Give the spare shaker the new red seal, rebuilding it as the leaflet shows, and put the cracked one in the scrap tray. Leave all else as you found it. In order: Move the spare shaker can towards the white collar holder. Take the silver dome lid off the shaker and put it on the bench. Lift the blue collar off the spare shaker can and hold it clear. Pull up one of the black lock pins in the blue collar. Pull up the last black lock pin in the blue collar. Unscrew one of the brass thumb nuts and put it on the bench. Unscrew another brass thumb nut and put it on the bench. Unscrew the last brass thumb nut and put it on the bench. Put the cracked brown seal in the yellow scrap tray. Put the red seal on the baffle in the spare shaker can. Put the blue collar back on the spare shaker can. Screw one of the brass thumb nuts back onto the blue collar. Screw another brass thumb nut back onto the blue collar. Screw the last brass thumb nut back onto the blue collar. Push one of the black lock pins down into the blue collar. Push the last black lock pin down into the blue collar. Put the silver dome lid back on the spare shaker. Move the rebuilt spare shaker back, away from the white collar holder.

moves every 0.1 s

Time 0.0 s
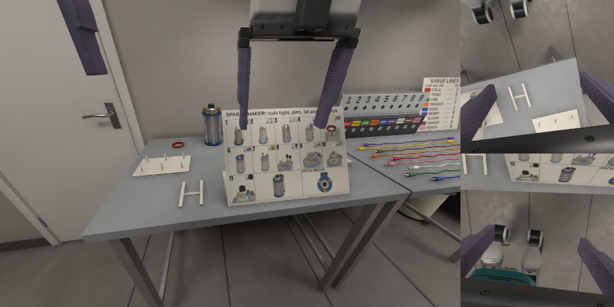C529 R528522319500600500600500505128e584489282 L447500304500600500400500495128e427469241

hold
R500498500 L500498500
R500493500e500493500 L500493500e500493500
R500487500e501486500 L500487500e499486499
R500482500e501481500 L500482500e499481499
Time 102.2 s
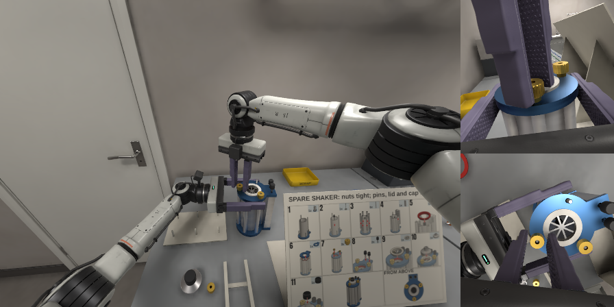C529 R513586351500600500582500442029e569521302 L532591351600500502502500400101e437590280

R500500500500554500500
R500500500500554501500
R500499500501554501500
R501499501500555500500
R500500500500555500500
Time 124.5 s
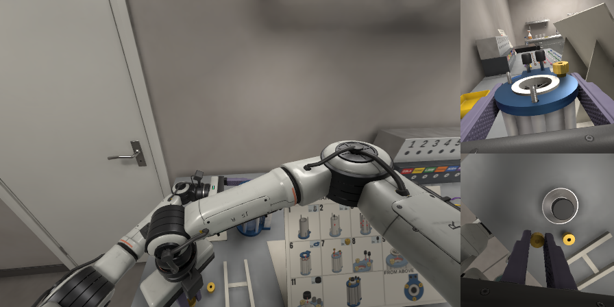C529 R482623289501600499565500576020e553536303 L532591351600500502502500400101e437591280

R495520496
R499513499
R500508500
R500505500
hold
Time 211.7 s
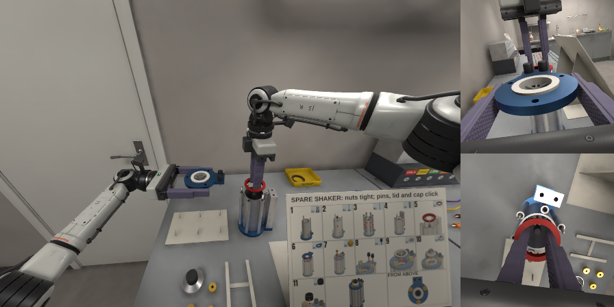C529 R525583351500600500515500401026e580517299 L489578351600500501501499400101e413585276

R500505500
R500505500
R500505500
R500505500
R500505500
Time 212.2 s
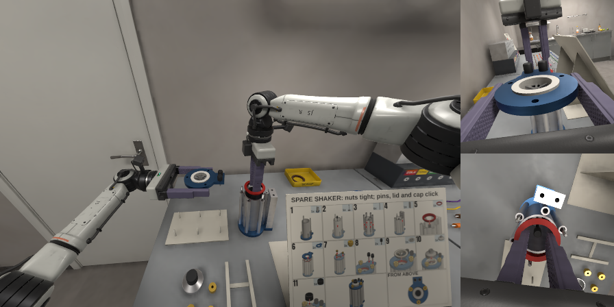C529 R525586351500600500515500401026e580518300 L489578351600500501501499400101e413585276

R500505500
R500506499
R500506499
R500505500
R500505500
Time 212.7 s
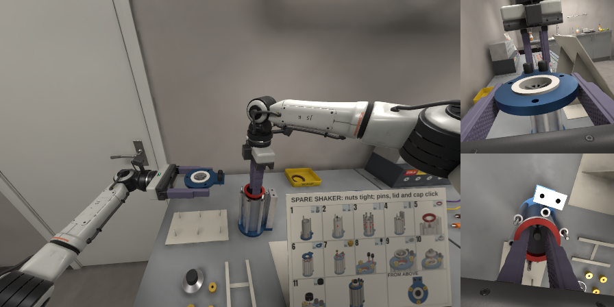C529 R525589351500600500515500401026e580519300 L489578351600500501501499400101e413585276

R500505500
R500505500
R500505500
R500505500
hold
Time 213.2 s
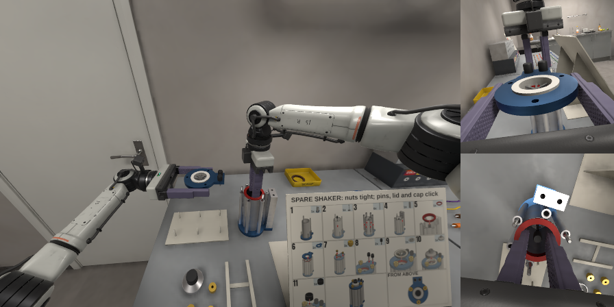C529 R525592351500600500515500401026e581521300 L489578351600500501501499400101e413585276

hold
R500501500500500500490
hold
hold
hold
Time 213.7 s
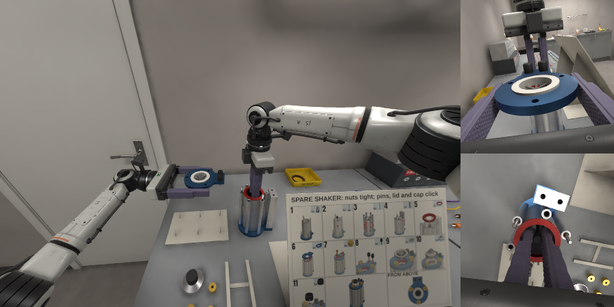C529 R525592351500600500515500401016e581521300 L489578351600500501501499400101e413585276

hold
hold
R500495500
R500490499500500500505
R499482497500498500500
R496476492500495500509
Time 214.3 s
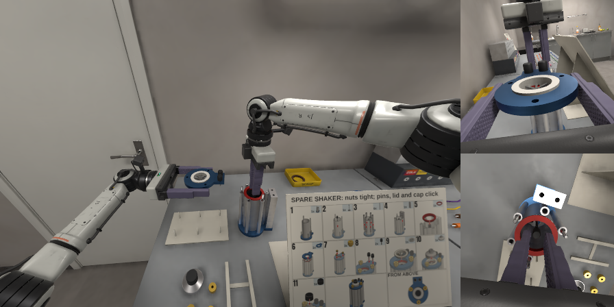C529 R525586350500600500517500401025e581519300 L489578351600500501501499400101e413585276

R490475480500489500500
R484479468500482500507
R478489458500477500500
R475501452499474500500e501492497
R474512450499472500500
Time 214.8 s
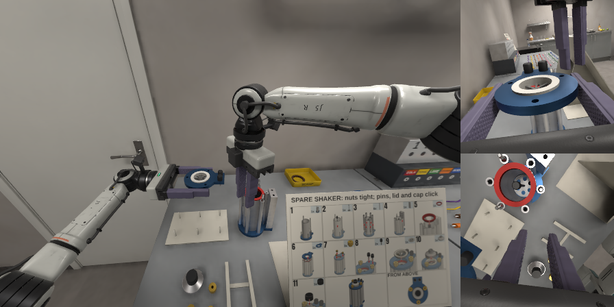C529 R514581329500600500555500416032e583513297 L489578351600500501501499400101e413585276

R475520451499472500500 L502500500
R476528453499473500500 L510500500
R477533455499473500505 L519500500
R478537458499472500500 L529500499
R479540460499472501500 L538500499
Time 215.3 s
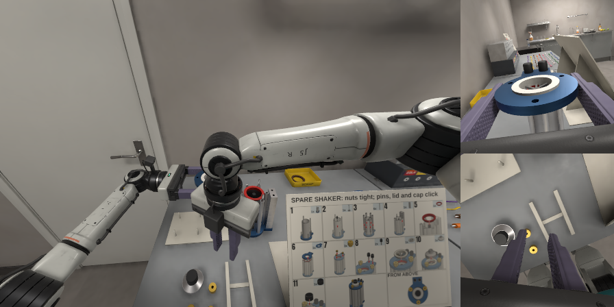C529 R501599304501600500590499457037e576518300 L500578351600500501501499400101e417586277

R481542462499473501500e479518507 L541500499
R483543466500474501497 L542500499
R486541473500478500500 L542500499
R490536480500484500500 L542500500501500500500
R494526489500491501500 L539500500
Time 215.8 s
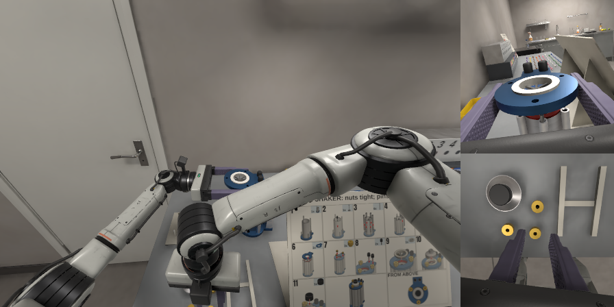C529 R494620288501600500600499496037e564529303 L523579351600500501501500400101e428587280

R498515495 L535500499
R499507498 L526502499
R500502500500500500500 L516504499
L506507500
L501509500
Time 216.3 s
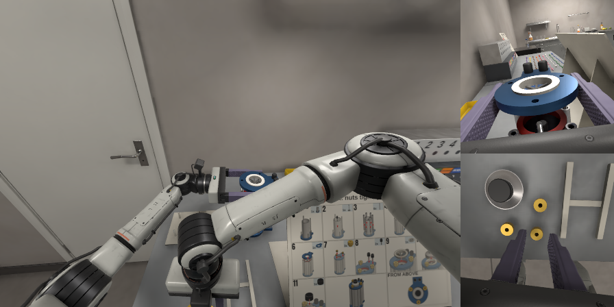C529 R494623288500600500600500497034e563532304 L533581351600501501501500400101e435588282

L500507500
L500504500
hold
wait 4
L500501499
L500503499
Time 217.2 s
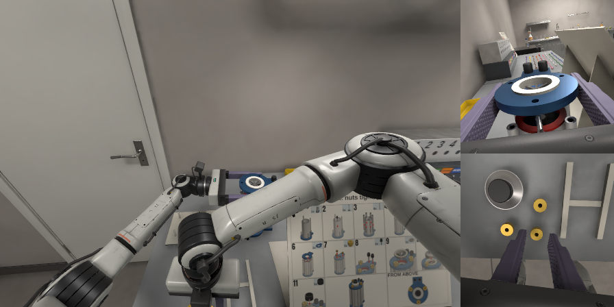C529 R494623288500600500600500497034e563532304 L533583351600500501501500400101e436589281

L500505500
L500505500
L500505500
L500505500
L500504500
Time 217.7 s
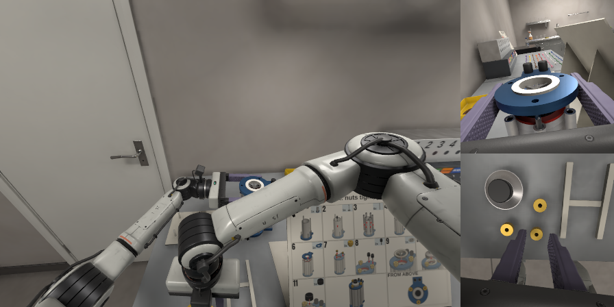C529 R494623288500600500600500497034e563532304 L533586351600500501501500400101e437589281

L500505500
L500505500
L500505500
L500504500
L500505500
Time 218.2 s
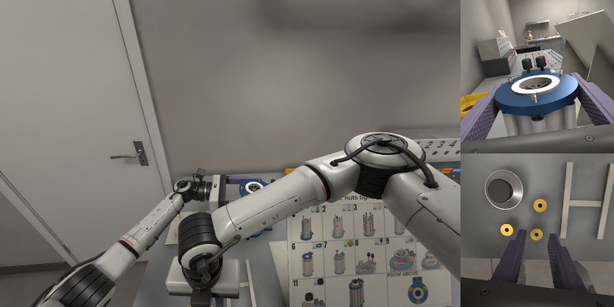C529 R494623288500600500600500497034e563532304 L533589351600500501501500400101e438590280

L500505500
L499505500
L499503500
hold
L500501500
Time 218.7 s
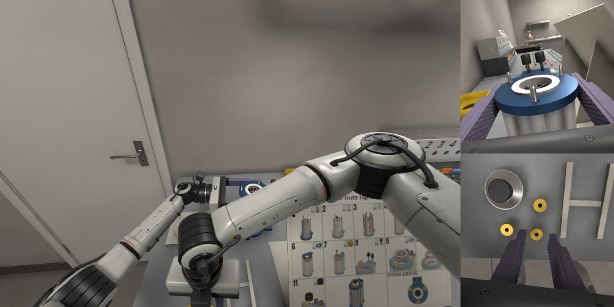C529 R494623288500600500600500497034e563532304 L533591351600500501501500400101e438590280

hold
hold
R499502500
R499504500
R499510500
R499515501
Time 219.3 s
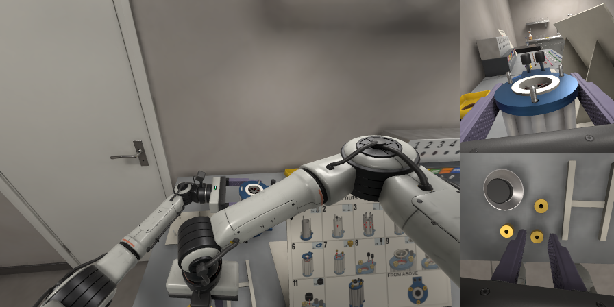C529 R493626288500600500600500497034e562533304 L533591351600500501501500400101e438590280

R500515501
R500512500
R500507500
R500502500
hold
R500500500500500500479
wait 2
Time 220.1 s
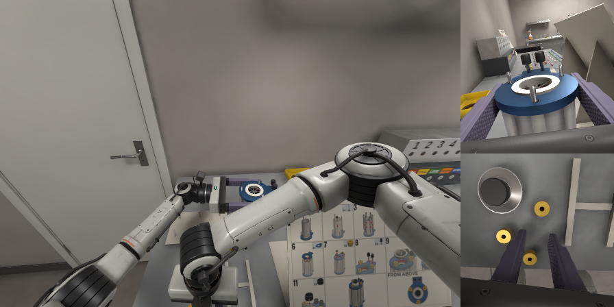C529 R493631288500600500600500497034e561536304 L533591351600500501501500400101e438590280

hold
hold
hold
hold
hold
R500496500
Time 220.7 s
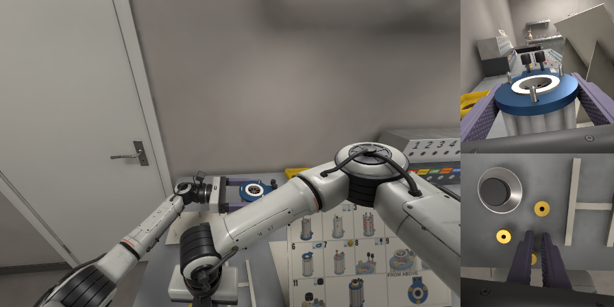C529 R493631288500600500600500497013e561536304 L533591351600500501501500400101e438590280

R500491500500500500504
R500488498
R499487494500500500516
R497489489
R496494485499500500505
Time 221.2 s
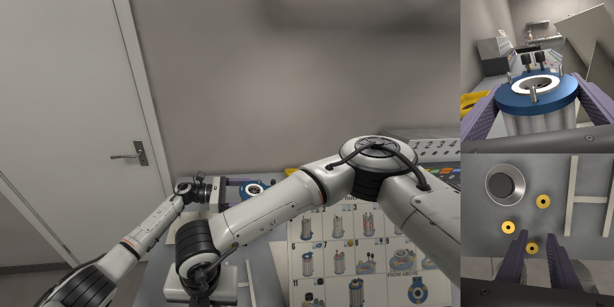C529 R493625285500600500600500497029e561533304 L533591351600500501501500400101e438590280

R496497486
R497499490
hold
R500500499
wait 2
R500501500
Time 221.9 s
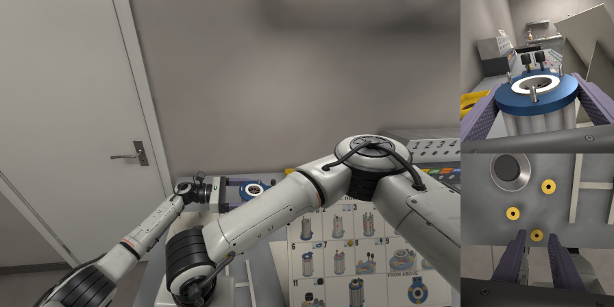C529 R492624281500600499600500497034e559533304 L533591351600500501501500400101e438590280

R499504500
R499509500
R500513500
R500513500e497504500
R500511500
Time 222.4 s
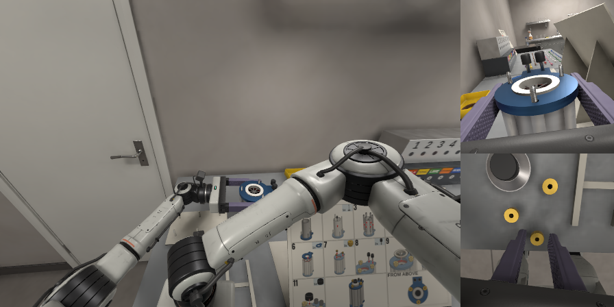C529 R491629281500600499600500497034e558535304 L533591351600500501501500400101e438590280

R500506500
hold
hold
R500500500500499500479
hold
hold
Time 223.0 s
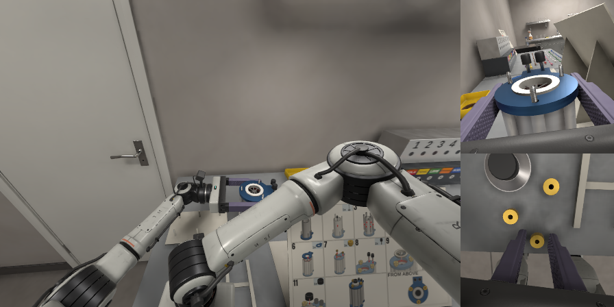C529 R491630281500600499600500498025e558536304 L533591351600500501501500400101e438590280

hold
hold
hold
R500496501
R501489502500500500490
R505480508500498500500
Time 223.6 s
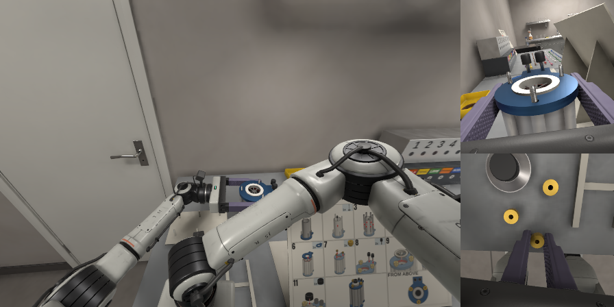C529 R492628281500600499600500498020e558534304 L533591351600500501501500400101e438590280

R511472516500496500500
R517465525500493500500
R521461532500491500500
R523460535500490499500
R524461537501490499500
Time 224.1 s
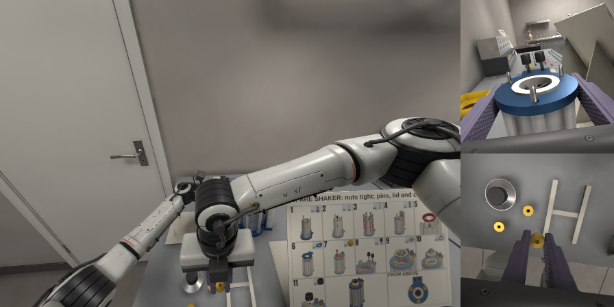C529 R501609295499600500599501512020e574525302 L533591351600500501501500400101e438590280

R525461538501490499500
R525462538500490500500
R525463539500490500500
R526465540500490499500e516488492
R527467541501490499500
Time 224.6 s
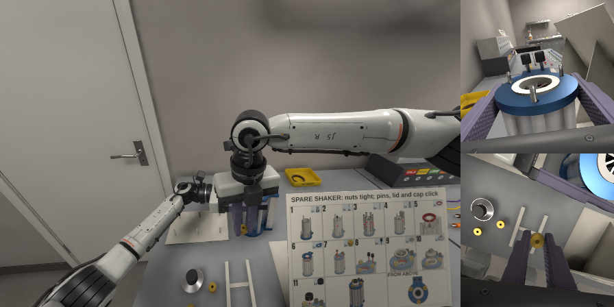C529 R515588317499600500595501531020e588518298 L533591351600500501501500400101e438590280

R527469541501490499500
R527475542500490499500
R526484540500490499500
R521497531501492500500
R514507522501495500500
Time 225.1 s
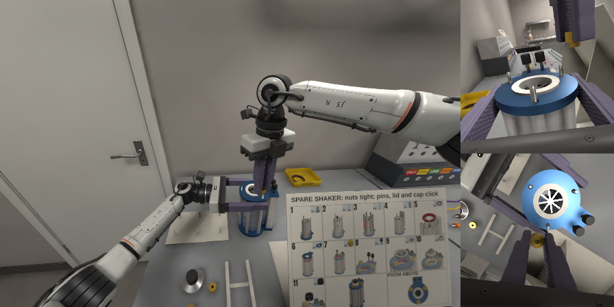C529 R529577338499600499588501548020e591518297 L533591351600500501501500400101e438590280

R507511512
R502510504
hold
hold
hold
hold
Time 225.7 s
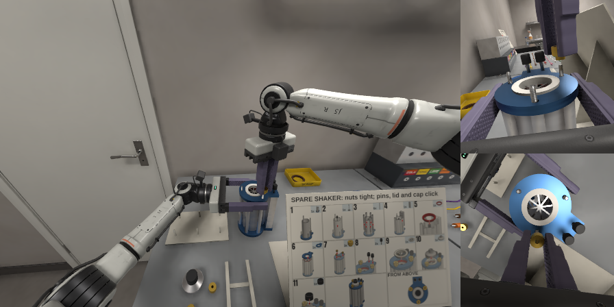C529 R531580341500600500587500549020e591520297 L533591351600500501501500400101e438590280

R499501500
hold
R499501501
R499503501
R499504500
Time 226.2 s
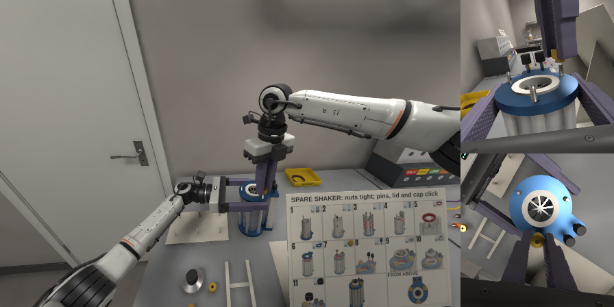C529 R530581342500600500587500549020e591520298 L533591351600500501501500400101e438590280

R500505500
R501505500
R500505500
R500504500
R500504500
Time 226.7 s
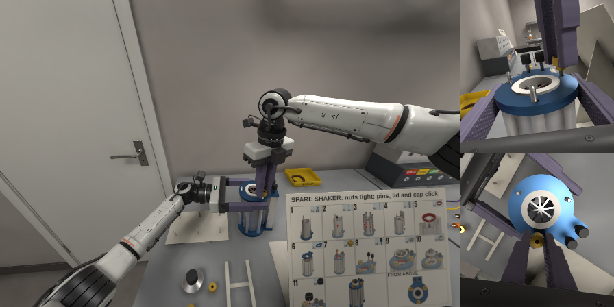C529 R530584342500600500587500549020e591521298 L533591351600500501501500400101e438590280

R500505500
R500505500
R500503500
hold
hold
R500502500500523500500e500496499
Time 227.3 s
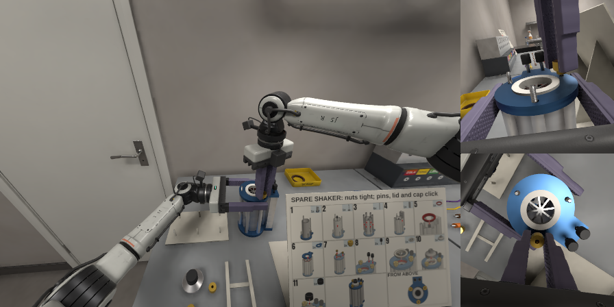C529 R530585342500600500589500545020e591522298 L533591351600500501501500400101e438590280

R500502500500546500500
R500502500500553500500
R500502500500554500500
R499502500500555500500e499493498
R499502500500555500500
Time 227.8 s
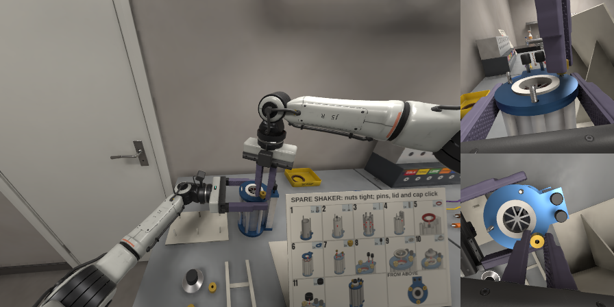C529 R530585342500600500585500447020e591519297 L533591351600500501501500400101e438590280

R499502500500555500500
R499502500500554500500
R499502500500554500500e499491497
R499502500500555500500
R499502500500555500500
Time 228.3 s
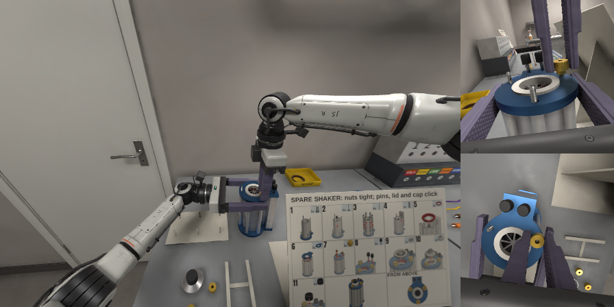C529 R530585342500600500496500400020e590515296 L533591351600500501501500400101e438590280

R499502500500554500500
R499502500500554500500e498492497
R499502500500555500500
R499502500500555500500
R499502500500554500500e497490496
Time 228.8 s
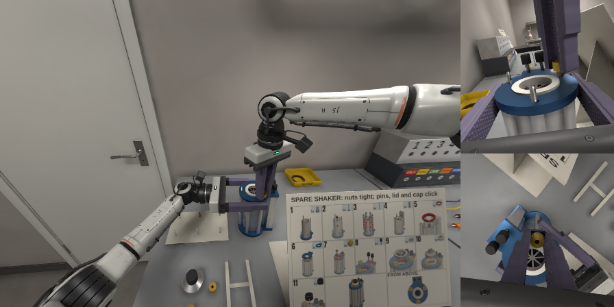C529 R530585342500600500412500453020e589511295 L533591351600500501501500400101e438590280

R499502500500554500500
R499502500500554500500
R499502500500554500500
R499502500500555500500
R499502500500555500500e494488495
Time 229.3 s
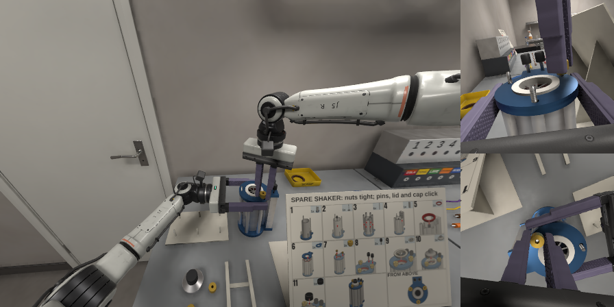C529 R530585342500600500415500553020e586506293 L533591351600500501501500400101e438590280

R500502500500554500500
R500502500500554500500
R500502500500554500500e496494498
R500502500500554500500e498497499
R500502500500555500500
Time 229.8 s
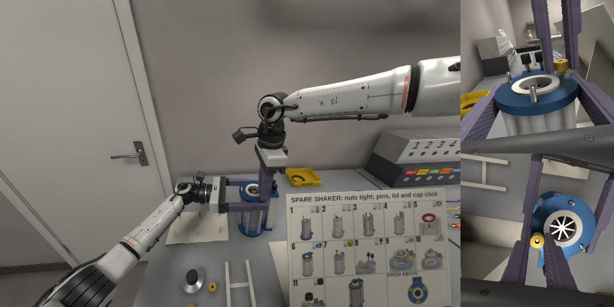C529 R530585342500600500503500600020e584501291 L533591351600500501501500400101e438590280

R500502500500555500500
R500502500500550500514
R500502500500531500509
hold
hold
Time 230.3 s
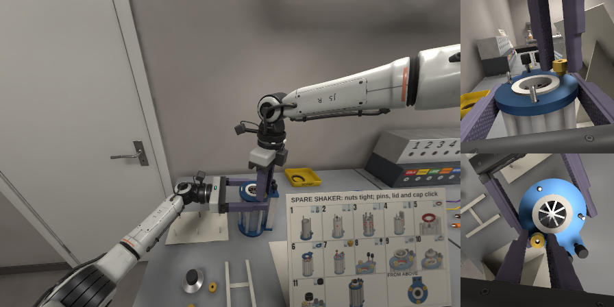C529 R530586342500600500558500581029e581498290 L533591351600500501501500400101e438590280

hold
hold
R500500500500496500500
R500500500500477500500
R500500500500457500500e506506502
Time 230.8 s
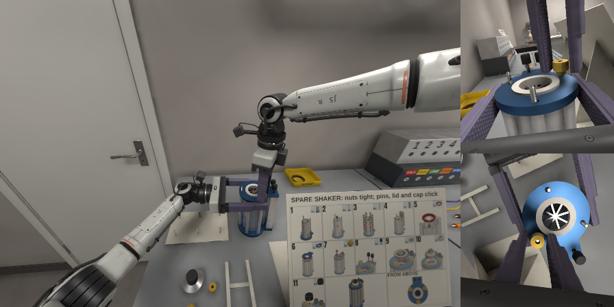C529 R530586341500600500536500593029e582499290 L533591351600500501501500400101e438590280

R500501501500448500500
R500501501500446500500
R500500500500446500500
R500500500500446500500
R500500500500446500500
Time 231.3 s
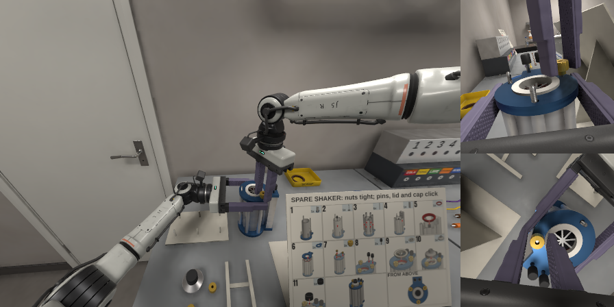C529 R530586342500600500438500578029e586505293 L533591351600500501501500400101e438590280

R500500501500446500500
R500501501500446500500e504507502
R500500500500446500500
R500500500500446500500
R500500500500446500500
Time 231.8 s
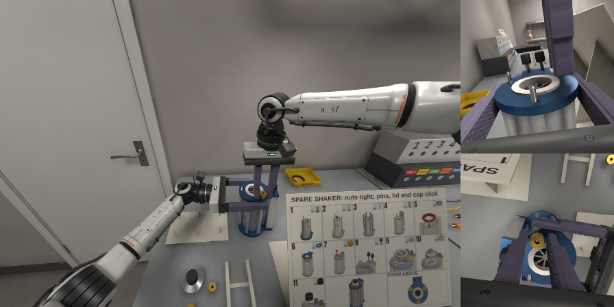C529 R530586342500600500401500486029e588510295 L533591351600500501501500400101e438590280

R500501500500446500500
R500500500500446500500
R500500500500446500500e502506502
R500500500500446500500
R500501500500446500500
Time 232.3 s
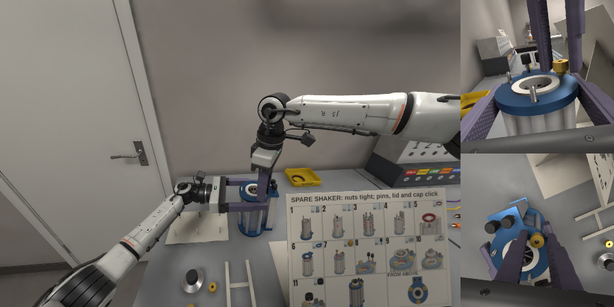C529 R530586342500600500463500407029e590514296 L533591351600500501501500400101e438590280

R500501500500446500500
R500500501500446500500
R500500501500446500500e501504501
R500501500500446500500
R500500500500446499500
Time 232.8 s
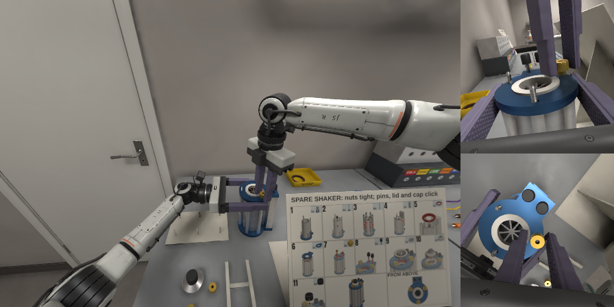C529 R530586342500600500561501421029e591518297 L533591351600500501501500400101e438590280

R500500500500446499500
R499500500500446500500
R500501500500446500500
R500500500500446499500e499503501
R500500500500446499500
